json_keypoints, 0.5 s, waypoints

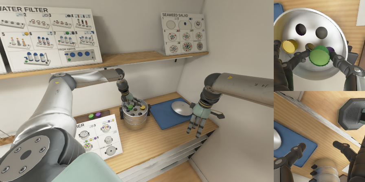R 618 -33 280, 0 0 -100, -100 -5 0, 62, tips 0 -41 145, 23 100 132, 0 39 146, -23 100 132. L 540 416 213, 15 -14 -98, -71 68 -20, 42, tips 0 31 144, 23 -87 140, 0 -28 146, -23 -93 137. Base. Head 36 35. Camera 128 54 768, 66 47 -58, 58 -81 0
{"right": {"points": [618.7, -33.1, 400.3, 659.1, -30.7, 280.2, 577.6, -34.6, 280.4], "thumb": [0.0, -40.6, 145.1], "index": [23.0, 99.6, 131.9], "middle": [0.0, 38.7, 146.2], "ring": [-23.0, 99.6, 131.9]}, "left": {"points": [522.1, 433.3, 330.2, 517.9, 436.9, 206.5, 561.5, 395.3, 219.1], "thumb": [0.0, 31.1, 144.4], "index": [23.0, -87.5, 140.0], "middle": [0.0, -28.1, 146.3], "ring": [-23.0, -93.3, 137.0]}, "base": [0.0, 0.0, 0.000], "head": [0.621, 0.619]}

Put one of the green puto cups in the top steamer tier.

{"right": {"points": [618.9, -33.4, 401.0, 659.3, -30.7, 280.8, 577.8, -34.5, 281.1], "thumb": [0.0, -40.5, 145.2], "index": [23.0, 102.5, 129.0], "ring": [-23.0, 102.5, 129.0]}, "left": {"points": [576.3, 418.7, 312.6, 578.0, 417.7, 190.3, 607.9, 383.1, 200.0], "thumb": [0.0, 27.6, 143.9], "index": [23.0, -89.7, 138.8], "middle": [0.0, -25.1, 145.3], "ring": [-23.0, -95.4, 135.3]}, "base": [0.0, 0.1, 0.000], "head": [0.619, 0.619]}
